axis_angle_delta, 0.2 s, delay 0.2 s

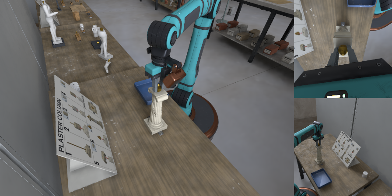R 472 93 260, 0 1 -100, -99 12 0, 27. Camera 913 439 717, -54 -50 -68, -69 72 2

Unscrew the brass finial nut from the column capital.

position: 0.0 0.0 0.1; rotation: -0.01 0.00 1.00 50.0; gripper: 2.3
